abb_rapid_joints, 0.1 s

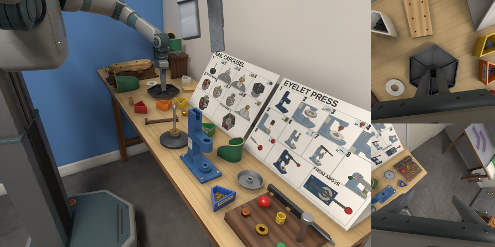R joints -7 134 7 113 107 -82 62, 458 -556 492, 0 -42 -91, -57 -74 35, 128. L joints 69 57 -98 108 70 -70 55, 521 343 37, 0 0 -100, 0 -100 0, 19. Torso joints 854. Base. Camera 331 -933 574, 21 83 -52, 97 -24 1
T_ROB_R: MoveAbsJ [-7.3,133.7,6.7,113.0,106.9,-82.5,62.2], vmax, fine, tool0;
T_ROB_R: g_MoveTo 128.0;
T_ROB_L: MoveAbsJ [69.4,57.0,-98.0,107.9,70.2,-69.7,55.1], vmax, fine, tool0;
T_ROB_L: g_MoveTo 18.9;
Set_torso [853.8];
Set_base [0.0,0.0,0.0];

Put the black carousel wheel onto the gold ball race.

T_ROB_R: MoveAbsJ [-7.2,133.6,6.6,113.1,106.8,-82.5,62.3], vmax, fine, tool0;
T_ROB_L: MoveAbsJ [73.0,58.4,-97.8,110.7,72.8,-72.5,55.5], vmax, fine, tool0;
T_ROB_L: g_MoveTo 0.0;
Set_base [0.0,-0.1,0.0];
